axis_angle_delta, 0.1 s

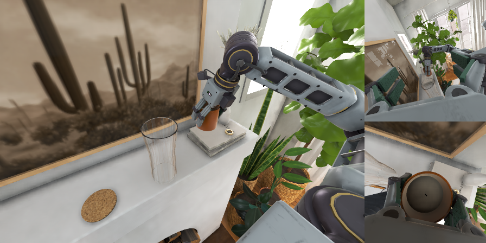R 427 -357 206, 38 -1 -92, -1 -100 1, 73. L 355 76 492, -4 -100 -7, -99 4 -12, 112. Camera 111 -49 473, 69 -45 -56, -54 -84 1

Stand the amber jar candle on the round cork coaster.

right position: -2.1 2.2 4.5; rotation: -0.01 0.29 -0.96 3.1; gripper: 6.3
left position: 0.1 0.0 0.0
